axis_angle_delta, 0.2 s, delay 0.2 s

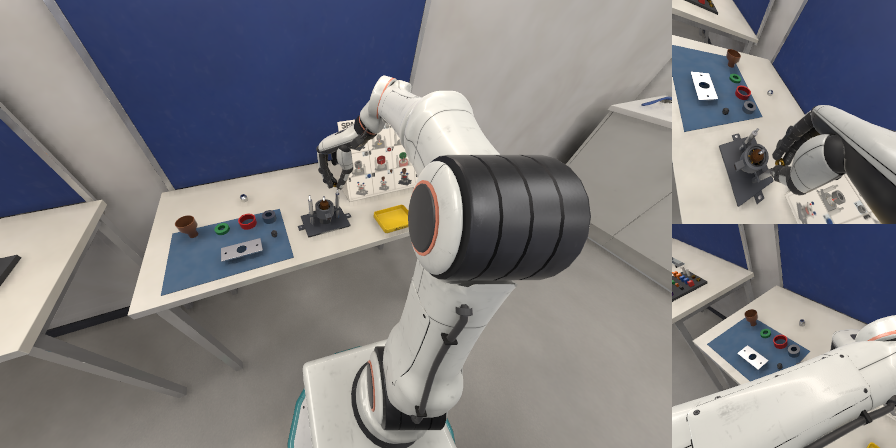R 604 -11 168, 0 0 -100, 74 67 0, 7, tips 21 49 176, 33 77 178, 9 79 178, -14 61 79, -31 60 72. Camera 20 136 592, 68 -17 -72, -25 -97 0

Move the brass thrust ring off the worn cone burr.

position: 0.0 -0.6 -0.9; rotation: -0.98 -0.16 -0.15 0.2; gripper: 0.0; thumb: 0.1 1.1 -0.3; index: -0.1 -0.5 -0.2; middle: 0.0 -0.6 -0.3; ring: 0.0 0.0 -0.1; little: 0.1 0.0 0.0
